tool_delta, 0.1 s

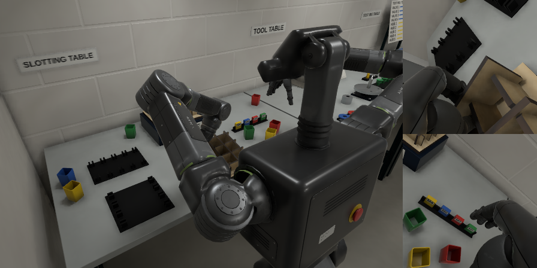R 321 430 973, 0 100 0, -54 0 84, 96, tips 15 -12 123, 21 106 124, 4 106 125, -13 107 122, -28 104 102. L -26 593 737, 8 98 -17, 86 2 51, 0, tips 14 -40 123, 23 -55 125, 4 -55 125, -11 -43 56, -22 -42 51. Base. Camera 634, -1 53 85, 100 1 0

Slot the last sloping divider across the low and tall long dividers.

R500500500 L501500506500500500499t502488495i500505498m501505498r500500500l500500501 B500500500
